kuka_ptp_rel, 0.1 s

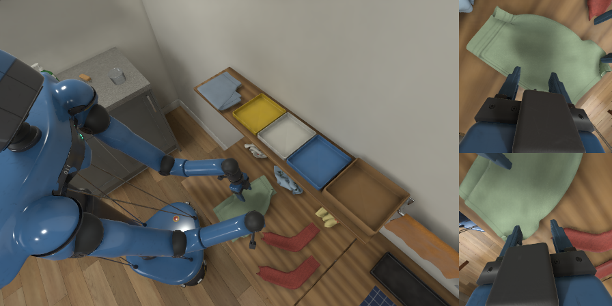R joints 3 23 87 14 -108 -79, 572 -191 77, 3 23 -97, 99 -16 -1, 60. L joints -24 25 82 7 -90 -18, 584 -41 75, 21 -23 -95, -68 -73 2, 60. Torso joints 659. Base. Camera 489 -466 1138, 6 54 -84, 97 -24 -9

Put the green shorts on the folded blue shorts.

R: PTP_REL {A1 -0.54, A2 1.16, A3 -2.32, A4 0.18, A5 0.19, A6 -3.29}
R: GRIP(65.2)
L: PTP_REL {A1 0.14, A2 -0.40, A3 0.11, A4 0.58, A5 -0.04, A6 -2.50}
L: GRIP(64.2)
